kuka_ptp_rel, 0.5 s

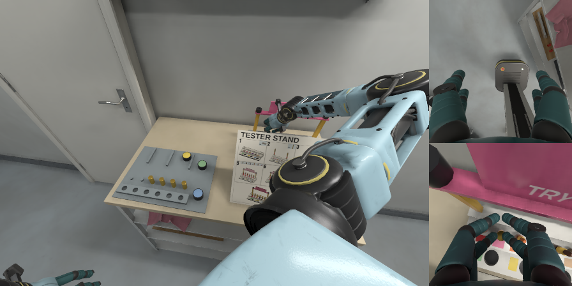R joints 52 112 -91 89 -93 24 -58, 300 -731 140, 38 -38 -84, -70 -72 1, 2, tips 19 -8 131, 19 10 131, -19 10 131, -19 -13 131. L joints 49 47 -67 119 -118 96 -24, 383 149 119, 0 0 -100, 0 -100 0, 112, tips 19 66 131, 19 -66 131, -19 -66 131, -19 66 131. Torso joints 813. Base. Head -50 45. Camera 104 -65 666, 45 -55 -70, -77 -64 0

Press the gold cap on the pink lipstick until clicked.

R: PTP_REL {A1 1.67, A2 -1.54, A3 -2.43, A4 -1.51, A5 -0.69, A6 -0.82, A7 0.23}
R: GRIP(0.0)
R: SET_thumb({thumb_x 0.0, thumb_y 13.4, thumb_z -6.0})
R: SET_index({index_x 0.0, index_y -18.4, index_z -9.4})
R: SET_middle({middle_x 0.0, middle_y -18.7, middle_z -8.9})
R: SET_ring({ring_x 0.0, ring_y 18.2, ring_z -8.5})
L: PTP_REL {A1 0.16, A2 -0.29, A3 -0.01, A4 -0.19, A5 0.05, A6 0.21, A7 0.06}
